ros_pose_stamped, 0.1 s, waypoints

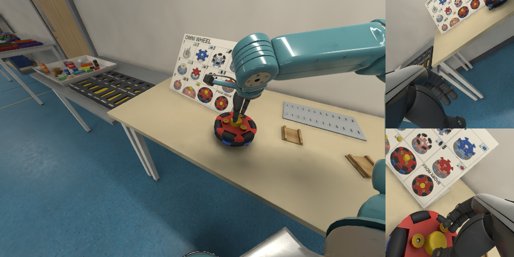R 463 -307 114, 1 -2 -100, 57 -82 2, 39, tips 15 19 125, 24 73 125, 6 73 125. L 363 361 173, 0 0 -100, -82 58 0, 31, tips 15 -24 125, 24 -70 126, 6 -70 125. Base. Head -23 44. Camera 202 -31 383, 66 -27 -70, -38 -92 0
right_pose: {position: {x: 0.4626, y: -0.3067, z: 0.1135}, orientation: {x: 0.954, y: 0.299, z: 0.003, w: 0.011}}
right_gripper: {position: 0.0388}
right_thumb: {thumb_x: 0.0152, thumb_y: 0.0194, thumb_z: 0.1245}
right_index: {index_x: 0.0238, index_y: 0.0732, index_z: 0.1255}
right_middle: {middle_x: 0.0062, middle_y: 0.0732, middle_z: 0.1254}
left_pose: {position: {x: 0.3628, y: 0.3607, z: 0.1727}, orientation: {x: -0.460, y: 0.888, z: 0.000, w: 0.000}}
left_gripper: {position: 0.0313}
left_thumb: {thumb_x: 0.0150, thumb_y: -0.0237, thumb_z: 0.1248}
left_index: {index_x: 0.0243, index_y: -0.0699, index_z: 0.1258}
left_middle: {middle_x: 0.0063, middle_y: -0.0701, middle_z: 0.1250}
base: {forward: 0.0000, left: 0.0000, turn_left: 0.000}
head: {pan: -0.394, tilt: 0.773}

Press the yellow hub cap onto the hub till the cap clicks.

right_pose: {position: {x: 0.4613, y: -0.3073, z: 0.1229}, orientation: {x: 0.954, y: 0.301, z: 0.005, w: 0.017}}
right_gripper: {position: 0.0567}
right_thumb: {thumb_x: 0.0153, thumb_y: 0.0084, thumb_z: 0.1245}
right_index: {index_x: 0.0238, index_y: 0.0843, index_z: 0.1255}
right_middle: {middle_x: 0.0062, middle_y: 0.0843, middle_z: 0.1254}
left_pose: {position: {x: 0.3629, y: 0.3604, z: 0.1724}, orientation: {x: -0.461, y: 0.888, z: 0.000, w: 0.001}}
left_gripper: {position: 0.0319}
left_thumb: {thumb_x: 0.0149, thumb_y: -0.0238, thumb_z: 0.1248}
left_middle: {middle_x: 0.0062, middle_y: -0.0692, middle_z: 0.1249}
base: {forward: -0.0001, left: -0.0002, turn_left: 0.000}
head: {pan: -0.391, tilt: 0.773}
